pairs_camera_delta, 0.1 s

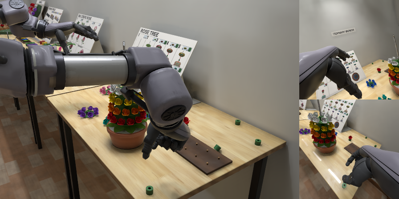R 7 118 646, -35 80 49, 56 -24 79, 17, tips 15 23 124, 22 67 125, 5 44 74, -11 40 66, -27 37 59. L -237 -183 971, 65 75 15, -74 66 -11, 96, tips 15 12 123, 26 -105 124, 5 -106 125, -16 -106 122, -40 -102 103. Base. Camera 468, 0 -92 -39

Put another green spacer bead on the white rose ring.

R: position x=-1 y=+43 z=-4 rotation rx=-0.2 ry=+0.1 rz=-0.3 grip=-12 thumb thumb_x=+0 thumb_y=+6 thumb_z=-1 index index_x=-1 index_y=-5 index_z=-2 middle middle_x=+0 middle_y=-1 middle_z=+0 ring ring_x=+0 ring_y=+0 ring_z=-1 little little_x=+0 little_y=+0 little_z=+0 | L: position x=+0 y=+0 z=+0 thumb thumb_x=+0 thumb_y=+0 thumb_z=+0 index index_x=+0 index_y=+0 index_z=+0 middle middle_x=+0 middle_y=+0 middle_z=+0 | base forward=+0 left=+0 turn_left=+0.0
